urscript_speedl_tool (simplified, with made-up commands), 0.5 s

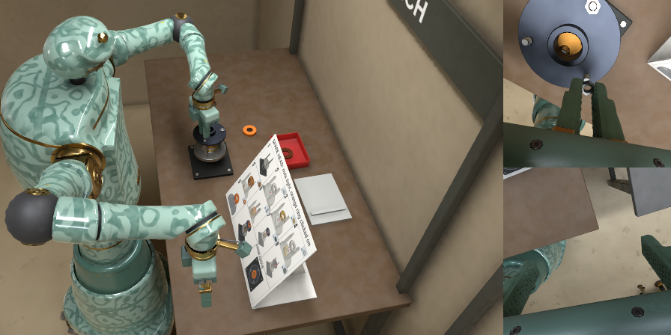R -59 971 542, 1 100 0, 13 0 -99, 110. L -102 1104 1144, 0 100 0, 56 0 -83, 12. Base. Camera 1290, 3 74 67, 100 -5 0

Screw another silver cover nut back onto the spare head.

right: speedl(in_tool([0.000, 0.000, 0.000, 0.00, 0.00, 0.00]), a=5)
right: rq_move(0)
left: speedl(in_tool([-0.002, 0.000, 0.019, 0.00, 0.00, 0.00]), a=5)
left: rq_move(238)
set_base([0.000, 0.000, 0.000])
